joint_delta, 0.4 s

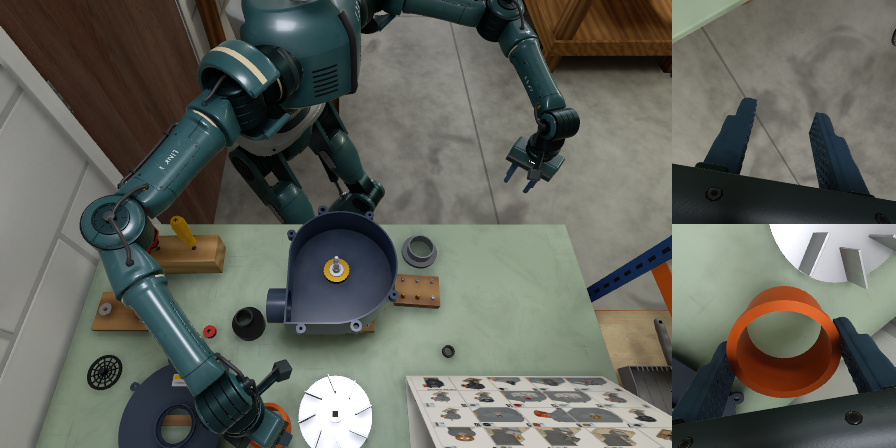R joints 95 87 -111 73 -83 65 70, 400 -631 850, 18 -1 -98, 98 10 18, 74. L joints 83 26 -97 67 -91 79 -52, 567 167 828, -1 0 -100, -100 7 1, 43. Torso joints 358. Base. Camera 521 -578 1635, -29 40 -87, 82 57 -1

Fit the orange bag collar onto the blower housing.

R552610557687465453427490 L488478497474495489439500 T498 B500500500
